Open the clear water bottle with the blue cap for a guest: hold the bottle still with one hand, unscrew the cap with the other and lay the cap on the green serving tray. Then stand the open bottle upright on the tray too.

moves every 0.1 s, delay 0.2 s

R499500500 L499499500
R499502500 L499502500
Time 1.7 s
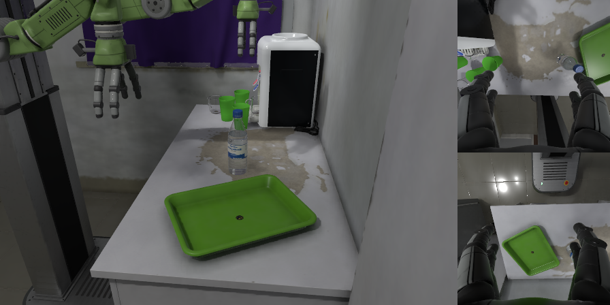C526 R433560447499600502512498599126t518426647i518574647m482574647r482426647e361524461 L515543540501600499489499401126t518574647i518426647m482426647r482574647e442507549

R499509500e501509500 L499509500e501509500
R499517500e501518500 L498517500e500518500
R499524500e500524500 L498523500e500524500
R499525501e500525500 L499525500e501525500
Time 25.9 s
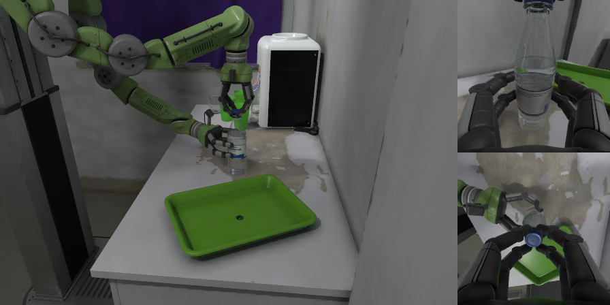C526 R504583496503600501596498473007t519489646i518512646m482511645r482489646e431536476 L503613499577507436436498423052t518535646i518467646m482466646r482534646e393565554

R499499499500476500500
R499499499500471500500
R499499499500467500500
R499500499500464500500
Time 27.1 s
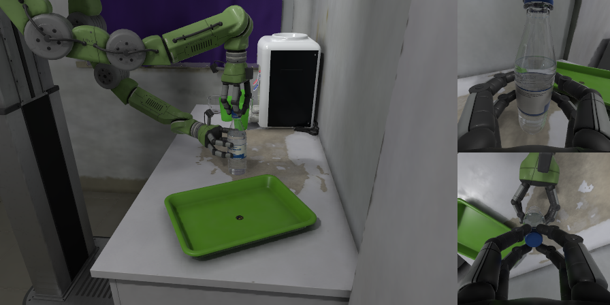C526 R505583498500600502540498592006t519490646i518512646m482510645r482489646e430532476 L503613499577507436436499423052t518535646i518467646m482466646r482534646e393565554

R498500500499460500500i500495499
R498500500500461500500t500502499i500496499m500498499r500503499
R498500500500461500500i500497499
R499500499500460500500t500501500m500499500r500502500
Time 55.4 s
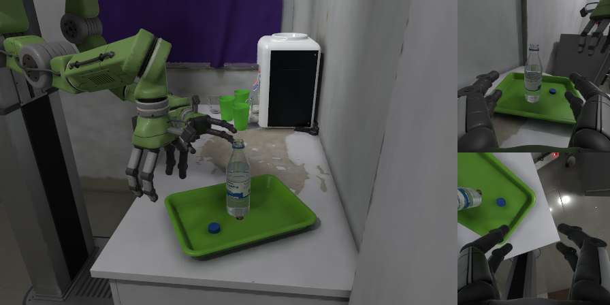C526 R460588400501600498452499412079t518452647i518547647m482548647r482453647e397535442 L485595471547509412412498452114t518566646i518435647m482435647r482565646e388565555

done
